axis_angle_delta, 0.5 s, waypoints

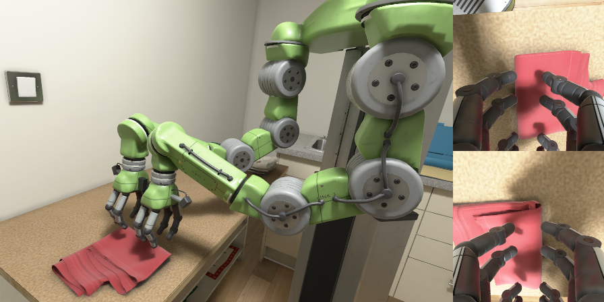R 522 -104 68, 8 7 -99, -72 -69 -11, 33, tips 18 -25 147, 18 24 147, -18 24 147, -18 -24 147. L 440 -20 66, 7 7 -99, 72 69 10, 31, tips 18 24 147, 18 -23 146, -18 -23 146, -18 24 146. Base. Camera 417 529 466, -23 -93 -28, -97 21 10

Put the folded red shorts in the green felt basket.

right position: -0.3 -0.3 -1.4; rotation: 0.69 -0.73 -0.03 2.4; gripper: 3.3; thumb: 0.0 0.0 0.0; index: 0.0 0.1 0.0; middle: 0.0 0.1 0.0; ring: 0.0 -0.1 0.0
left position: -0.3 -0.3 -1.4; rotation: 0.64 -0.77 -0.02 2.8; gripper: 3.5; thumb: 0.0 0.1 0.0; index: 0.0 -0.2 0.1; middle: 0.0 -0.2 0.1; ring: 0.0 0.2 0.1
base: 0.0 0.0 0.0
